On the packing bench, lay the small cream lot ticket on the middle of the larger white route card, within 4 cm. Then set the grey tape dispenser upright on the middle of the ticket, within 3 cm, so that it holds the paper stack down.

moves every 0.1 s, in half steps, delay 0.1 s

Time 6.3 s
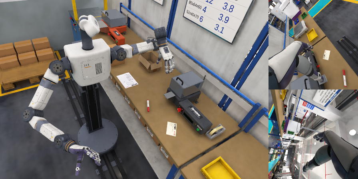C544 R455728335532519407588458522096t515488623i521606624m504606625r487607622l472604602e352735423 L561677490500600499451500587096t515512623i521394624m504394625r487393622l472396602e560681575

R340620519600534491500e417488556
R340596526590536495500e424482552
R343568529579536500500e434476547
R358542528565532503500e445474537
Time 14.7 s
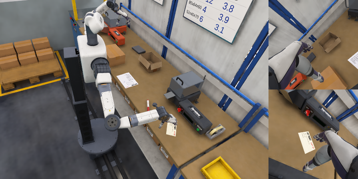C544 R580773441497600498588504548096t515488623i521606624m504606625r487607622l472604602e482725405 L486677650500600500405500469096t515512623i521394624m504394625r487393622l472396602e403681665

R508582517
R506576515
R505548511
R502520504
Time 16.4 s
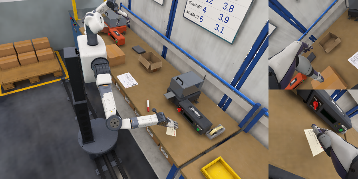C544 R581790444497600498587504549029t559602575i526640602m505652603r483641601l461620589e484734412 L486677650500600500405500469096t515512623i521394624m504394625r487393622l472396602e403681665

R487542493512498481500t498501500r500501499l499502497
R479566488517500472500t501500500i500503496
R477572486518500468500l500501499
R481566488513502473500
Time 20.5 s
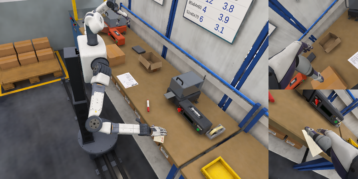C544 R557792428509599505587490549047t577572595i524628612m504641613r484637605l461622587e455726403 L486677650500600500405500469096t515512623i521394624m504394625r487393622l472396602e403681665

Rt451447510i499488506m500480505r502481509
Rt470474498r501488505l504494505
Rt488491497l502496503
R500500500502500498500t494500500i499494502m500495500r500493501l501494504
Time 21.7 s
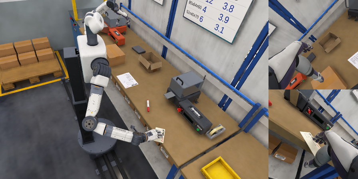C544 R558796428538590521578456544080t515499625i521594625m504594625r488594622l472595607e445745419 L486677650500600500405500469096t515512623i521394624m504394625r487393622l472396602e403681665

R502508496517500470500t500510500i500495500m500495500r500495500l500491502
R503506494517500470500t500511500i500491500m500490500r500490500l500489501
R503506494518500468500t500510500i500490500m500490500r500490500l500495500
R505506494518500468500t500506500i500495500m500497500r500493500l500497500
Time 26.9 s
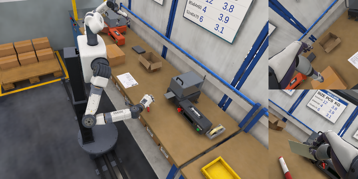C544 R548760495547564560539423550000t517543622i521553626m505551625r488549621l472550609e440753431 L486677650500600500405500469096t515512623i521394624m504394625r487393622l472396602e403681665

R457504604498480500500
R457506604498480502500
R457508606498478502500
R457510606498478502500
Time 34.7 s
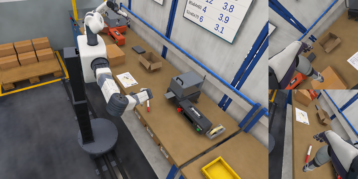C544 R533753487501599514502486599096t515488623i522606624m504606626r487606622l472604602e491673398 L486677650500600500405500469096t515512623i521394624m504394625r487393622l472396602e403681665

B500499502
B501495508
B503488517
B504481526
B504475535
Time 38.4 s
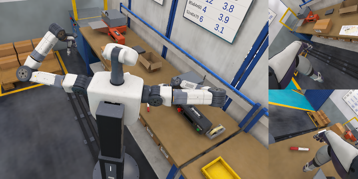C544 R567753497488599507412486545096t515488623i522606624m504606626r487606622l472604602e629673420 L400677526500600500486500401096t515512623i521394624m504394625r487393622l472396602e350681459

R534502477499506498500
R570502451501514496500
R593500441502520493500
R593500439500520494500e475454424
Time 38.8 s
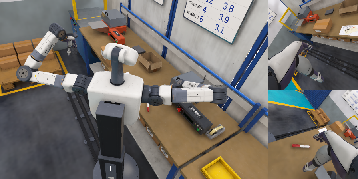C544 R574753493489599507414487549096t515488623i522606624m504606625r487606622l472604602e627663417 L400677527500600500486500401096t515512623i521394624m504394625r487393622l472396602e350681459

R593502441498520494500e476480417
R591504441498518494500e474494416
R593504441498518494500e473500418
R591502439498518494500e471508421
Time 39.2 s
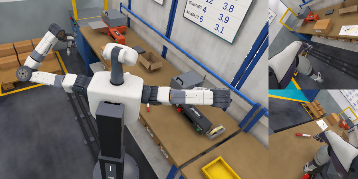C544 R593753481494599509421490560096t515488623i522606624m504606625r487606622l472604602e621657401 L400677526500600500486500401096t515512623i521394624m504394625r487393622l472396602e350681459

R591502439499518492500e471512427
R590504442499518492500e472516436
R593502441498518494500
R591502441498518494500e473518450
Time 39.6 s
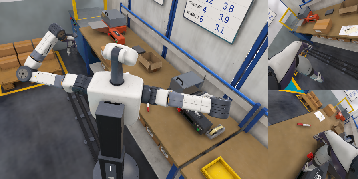C544 R613754467500600509430494571096t515488623i522606624m504606625r487606622l472604602e614660384 L400677526500600500486500401096t515512623i521394624m504394625r487393622l472396602e350681459

R592504443498518494500
R592504448500518494500e482526462
R593504451499518492500e488528472
R593508458499518492500
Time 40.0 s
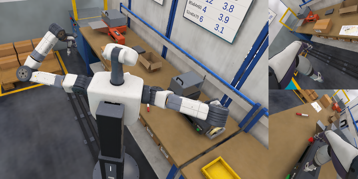C544 R630754457504600508438496579096t515488623i522606624m504606625r487606622l472604602e611664378 L400677526500600500486500401096t515512623i521394624m504394625r487393622l472396602e350681458

R596512461498514494500
R597514469499510498500e515540507
R600516476499506498500
R604520481499506498500
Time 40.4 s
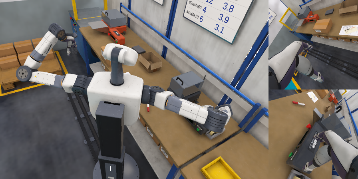C544 R649756448508599507446499584096t515488623i522606624m504606625r487606622l472604602e612670376 L400677526500600500486500401096t515512623i521394624m504394625r487393622l472396602e350681458

R605522485499504496500e532552542
R609520488499504496500
R609522488499504498500e540558569 Le502500499
R600520489499504498500e538552580
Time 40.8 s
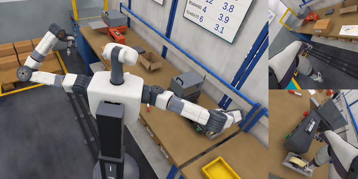C544 R671760445510599507449499586096t515488623i522606624m504606625r487606622l472604602e618681385 L400677526500600500486500401096t515512623i521394624m504394625r487393622l472396602e350681459

R566512495
hold
hold
hold
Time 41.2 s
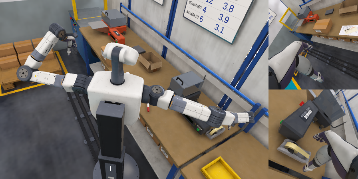C544 R685763444510599507451499587096t515488623i522606624m504606625r487606622l472604602e624688396 L400677527500600500486500401096t515512623i521394624m504394625r487393622l472396602e350681459

hold
R494534502498500501500t500507502i499495502m500495500r501495500l500497502e498520501
R489566506t500510502i499490501m500490500r501490500l500493504e501538508
R488580509499500503500t500514503i500496501m500498500r500495500l500496502e499548515
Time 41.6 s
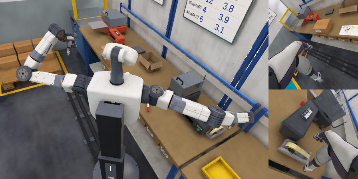C544 R684765443511599506451500587096t515489623i521604625m504605625r487605622l472604602e624689396 L400677526500600500486500401096t515512623i521394624m504394625r487393622l472396602e350681459

R493572505t500504500i500499500m500497500r500497500e501552519
R496554499t500507501i500497501m500497500r500498500l500498501e489570506
R497540499t500519501i500488502m500492500e481580501
R498532501t500501500i500499500m500499500l500498501e482568504
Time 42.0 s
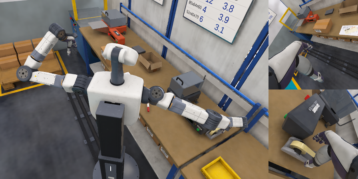C544 R682779444509599505451500587083t515500625i521598626m504598625r488598622l472599605e623700399 L400677526500600500486500401096t515512623i521394624m504394625r487393622l472396602e350681459

R501530502t500508500i500497500m500498500e490550512
R501528502t500490499i500506499m500501500e493540515
R501536502t500501500i500500499m500497500
R500544500t500488498i500502499m500501500
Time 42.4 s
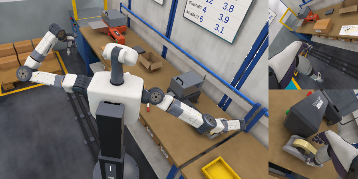C544 R682785444509599505451500587072t515508626i521594627m504595626r488597622l472597606e621712401 L400677526500600500486500401096t515512623i521394624m504394625r487393622l472396602e350681459

R500534500i500501499
hold
R500502500t500498500
Rt500504500i500497500m500497500r500497500l500493503
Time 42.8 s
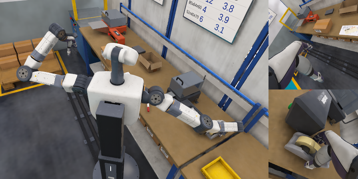C544 R682792444509599505451500587084t515497624i521596625m504596626r488597622l472597606e619718405 L400677526500600500486500401096t515512623i521394624m504394625r487393622l472396602e350681459

Rt500512500i500488500m500488500r500488500l500479503
Rt500511500i500488500l500482502
Rt500511500i500489500m500488500r500489500l500489500
Rt500499500i500488500m500488500r500488500l500495500
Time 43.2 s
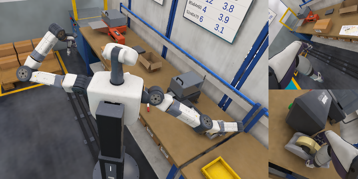C544 R682792444509599505451500587064t515506624i521584625m504585626r488586622l472577609e619718405 L400677526500600500486500401096t515512623i521394624m504394625r487393622l472396602e350681459

Ri500488500m500488500r500488500l500495500
Ri500488500m500489500r500488500l500495500
Rt501514500i500498499m500500499r500497500l500501500
Rt502532497i500493498m500499498r500498499
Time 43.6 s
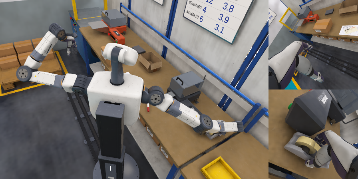C544 R682792445509599505451500587055t515503624i521573626m504573626r488573622l472572609e619718405 L400677526500600500486500401096t515512623i521394624m504394625r487393622l472396602e350681459

Rt503546491i499487496m500496497r500501500
Rt503542491i499484496m500492497r500495499
Rt503542490i500479495m500487497l500497500
Rt503541490
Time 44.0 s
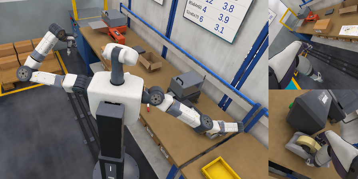C544 R682792444510599505451500587052t515509625i520576625m504576625r487576622l472574609e619718405 L400676526500600500486500401096t515512623i521394624m504394625r487393622l472396602e350681459

Rr501493498
Rm501488497
hold
R499484503e497504491
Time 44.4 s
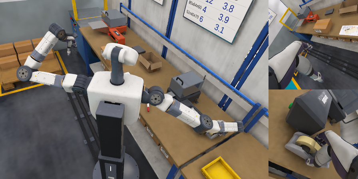C544 R682792444510599505451500587052t515508625i521575625m504575625r488575622l472572609e619718405 L400677526500600500486500401096t515512623i521394624m504394625r487393622l472396602e350681459

R499446503
R502408499e496476455
R501382497
R498382494
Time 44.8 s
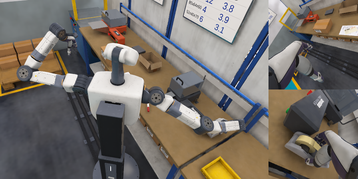C544 R683783444509599505451500587052t517509625i522575626m504575626r488575621l472572609e619716400 L400677527500600500486500401096t515512623i521394624m504394625r487393622l472396602e350681459

R499386498
R502408499
R503446501
Rt500541490r500495499
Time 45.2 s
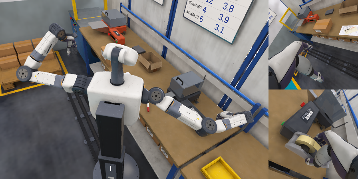C544 R683762443510599506451500587052t517509625i522575626m504575626r488575621l472572609e619709393 L400677526500600500486500401096t515512623i521394624m504394625r487393622l472396602e350681459

hold
hold
R455496482
R413496466
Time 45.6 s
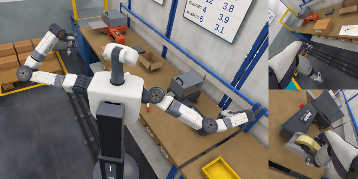C544 R683760443509599505451500587052t516509625i522575626m504575626r488575621l472572609e619708393 L400677526500600500486500401096t515512623i521394624m504394625r487393622l472396602e350681459

R391494450
R389490453
R389494453e414530421
R393498458
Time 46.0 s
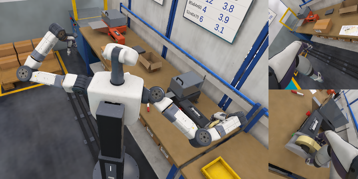C544 R664759436510599505451500587052t516509625i522575626m504576626r488575621l472571609e605714375 L400676526500600500486500401096t515512623i521394624m504394625r487393622l472396602e350681459

R404498469
R411498479e434496447
R416496490e453436436
R417498500e474374435
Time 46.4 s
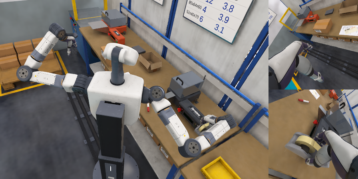C544 R645760430510599505451500587052t516509625i522575626m504576626r488575621l472571609e589718363 L400677526500600500486500401096t515512623i521394624m504394625r487393622l472396602e350681459

R419498510e490352450
R416500526e496376472
R413502542e502410489
R411500560e519422506
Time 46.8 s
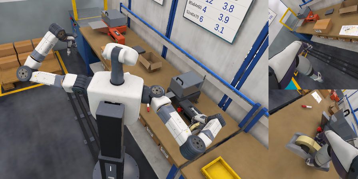C544 R629760432510599505451501587052t516509625i522575626m504576626r488575621l472571609e585693353 L400677526500600500486500401096t515512623i521394624m504394625r487393622l472396602e350681459

R415500569t500541490e541412525
R415502576e561408546
R415508578
R419506581
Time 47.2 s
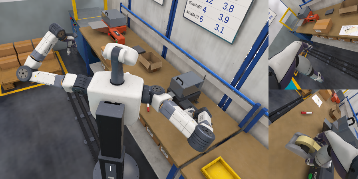C544 R611761445510599505451500587052t515509625i522575626m504576626r488576621l472571609e593676357 L400677526500600500486500401096t515512623i521394624m504394625r487393622l472396602e350681459

R419504581
R419502576e575474590
R422500571
R420500574
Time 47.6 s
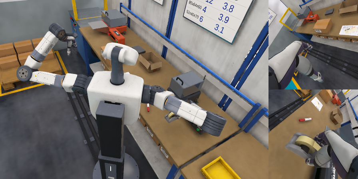C544 R595763461509599505451500587052t515509625i522575626m504576626r488576621l472571609e608668372 L400677526500600500486500401096t515512623i521394624m504394625r487393622l472396602e350681459

R419500576
R421502582
R424502583
R424504585
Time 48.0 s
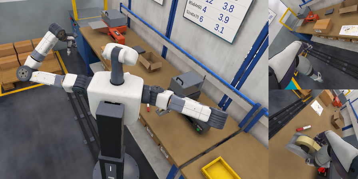C544 R579764476509599505450500587052t515509625i522575626m504576626r488576621l472571609e620679388 L400677526500600500486500401096t515512623i521394624m504394625r487393622l472396602e350681459

R428506588
R428508590
R430510589
R429510592
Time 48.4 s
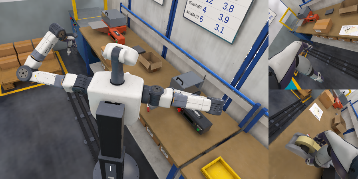C544 R565766494510599505451500587052t515509625i522575626m504576626r488576621l472571609e629686419 L400677527500600500486500401096t515512623i521394624m504394625r487393622l472396602e350681459

R431510591e477506659
R434510594
R440510598
R442510598
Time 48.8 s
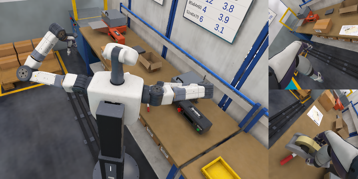C544 R551769513510599505451500587052t515509625i522575626m504576626r488576621l472571609e626688452 L400677526500600500486500401096t515512623i521394624m504394625r487393622l472396602e350681459

R440510598e442506610
R441510594
R439510597
R439510597
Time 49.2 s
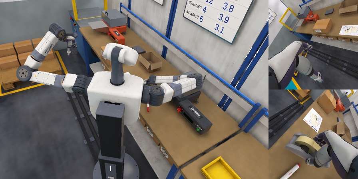C544 R540772533510599505451501587052t515509625i522575626m504576626r488576621l472571609e615690475 L400677527500600500486500401096t515512623i521394624m504394625r487393622l472396602e350681458

R439512597e426506578
R441510596
R441512596
R441512596e416510560
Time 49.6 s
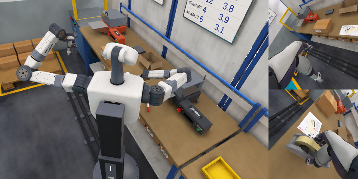C544 R528775553509599505451500587052t515509625i522575626m504576626r488576621l472571609e600692491 L400677527500600500486500401096t515512623i521394624m504394625r487393622l472396602e350681459

R442510598
R443510600
R441510596e397514546
R444514593
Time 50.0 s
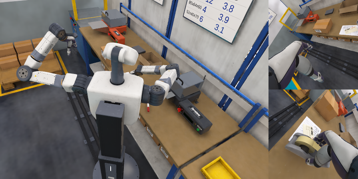C544 R516779573510599505451501587052t515509625i522575626m504576626r488576621l472571609e582694503 L400677527500600500486500401096t515512623i521394624m504394625r487393622l472396602e350681459

R448518585
R459530570
R469540556
R485542535
